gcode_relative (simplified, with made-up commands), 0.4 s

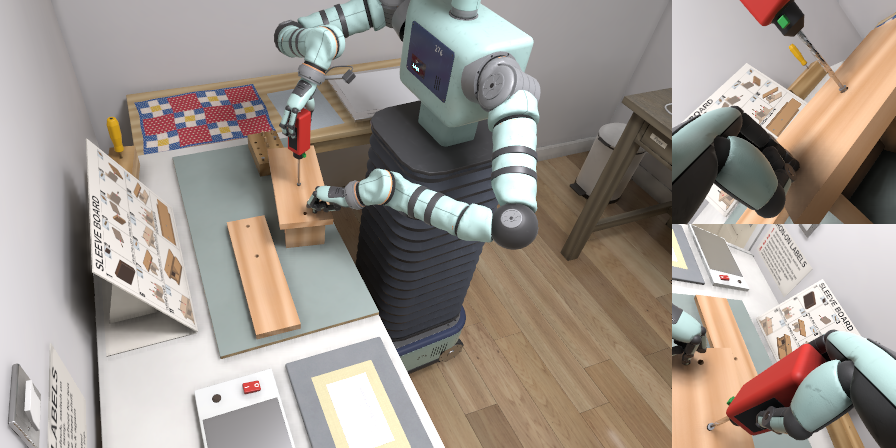R 418 19 1151, 2 5 -100, 91 42 4, 35, tips 10 15 104, 16 62 105, 2 63 105. L 419 132 987, 26 -28 -93, -78 50 -37, 0, tips 18 -37 68, 14 -43 105, 5 -36 62. Base. Camera 803 979 1867, -33 -63 -70, -91 42 5

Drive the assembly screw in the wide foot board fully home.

T1 G91 G1 X0.0 Y0.0 Z0.0 A0.0 B0.0 C0.0 S20.1
